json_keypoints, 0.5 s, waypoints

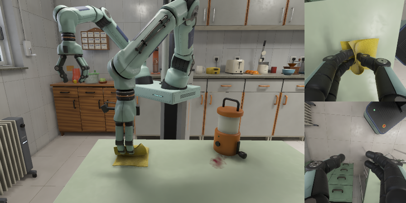R 643 -13 255, -1 1 -100, -71 70 1, 58, tips 0 -41 176, 15 39 178, -15 40 178. L 630 416 46, 0 0 -100, -73 -68 0, 0, tips 0 14 178, 15 -8 180, -15 -9 180. Camera 928 851 345, -67 -70 -25, -72 69 0
{"right": {"points": [643.3, -13.7, 374.8, 670.4, -40.0, 254.4, 614.9, 14.4, 255.1], "thumb": [0.0, -40.9, 176.4], "index": [15.2, 39.2, 178.2], "middle": [-15.2, 39.6, 177.9]}, "left": {"points": [630.1, 416.2, 165.7, 622.4, 409.1, 45.7, 637.0, 422.7, 45.7], "thumb": [0.0, 13.5, 177.7], "index": [15.2, -8.2, 179.6], "middle": [-15.2, -8.8, 179.8]}}

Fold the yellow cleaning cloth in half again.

{"right": {"points": [643.4, -13.2, 374.8, 669.9, -40.3, 254.5, 615.1, 14.6, 255.1], "thumb": [0.0, -40.6, 176.5], "index": [15.2, 39.3, 178.1], "middle": [-15.2, 38.8, 178.2]}, "left": {"points": [633.3, 418.6, 163.1, 625.8, 411.6, 43.1, 640.7, 425.4, 43.1], "thumb": [0.0, 7.3, 175.5], "index": [15.2, -1.7, 177.2], "middle": [-15.2, -2.5, 177.3]}}
